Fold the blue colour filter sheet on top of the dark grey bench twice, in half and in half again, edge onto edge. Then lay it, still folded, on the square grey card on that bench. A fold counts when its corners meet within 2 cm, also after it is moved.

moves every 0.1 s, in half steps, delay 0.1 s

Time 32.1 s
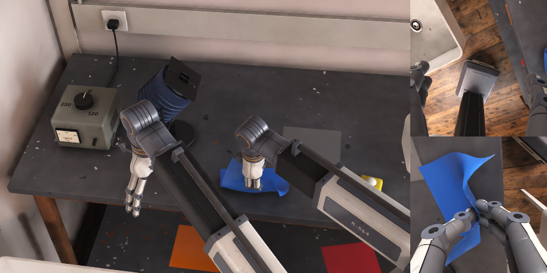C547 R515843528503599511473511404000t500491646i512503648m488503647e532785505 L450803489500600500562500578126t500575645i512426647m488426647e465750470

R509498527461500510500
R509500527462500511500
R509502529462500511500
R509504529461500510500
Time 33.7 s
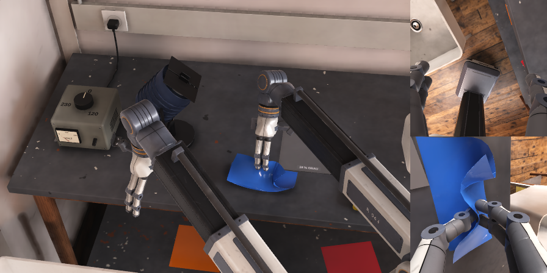C547 R521851549487587452477450417000t500491646i512503647m488503647e540798555 L450803489500600500562500578126t500575645i512426647m488426647e465750470

hold
hold
hold
hold
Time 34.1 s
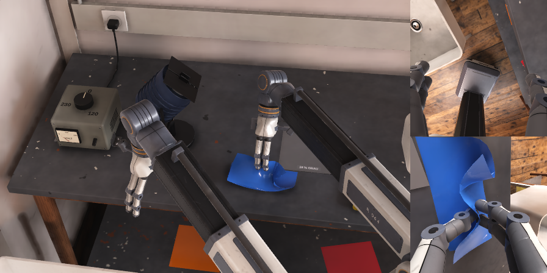C547 R521851549487587452477450416000t500491646i512503647m488503647e540798555 L450803489500600500562500578126t500575645i512426647m488426647e465750470

R501496498
hold
Rt500505498i500496498m500497498
Rt500499499i500504499m500504499
Rt500492499i500512499m500512499
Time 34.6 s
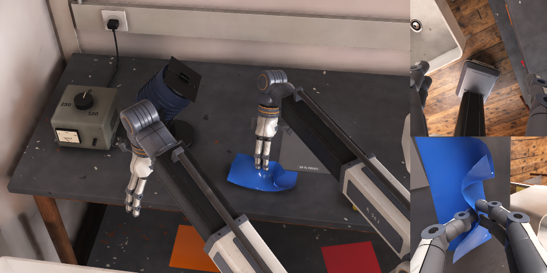C547 R521851549487587452477450416000t500491646i512503647m488504647e540798555 L450803489500600500562500578126t500575645i512426647m488426647e465750470

Rt500490500i500514500m500514500
Rt500491500
Ri500506500
hold
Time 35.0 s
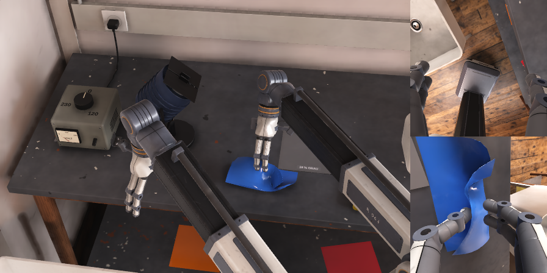C547 R521851549487587452477450416018t500482646i512516647m488517647e540798555 L450803489500600500562500578126t500575645i512426647m488426647e465750470

hold
hold
hold
R502494500
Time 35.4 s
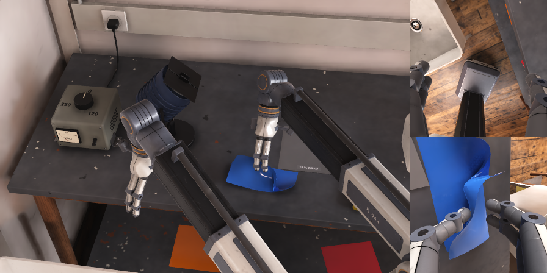C547 R521851549487587452477450416020t500481646i512518647m488518647e540798555 L450803489500600500562500578126t500575645i512426647m488426647e465750470

R503492503
R505486511504500499500
R507478519506500499500
R508470523512500497500
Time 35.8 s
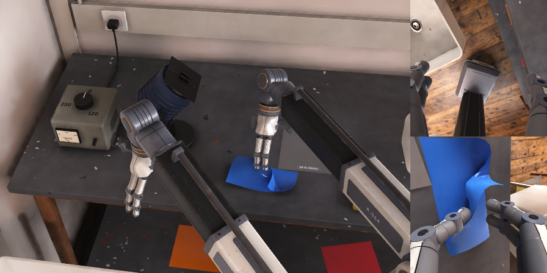C547 R521849551487588453476452416020t500481646i512518647m488518647e541795556 L450803489500600500562500578126t500575645i512426647m488426647e465750470

R507466521517500496500
R504472507529500493500
R498482490539500490500
R494496477545500489500t500492500i500508500m500508500
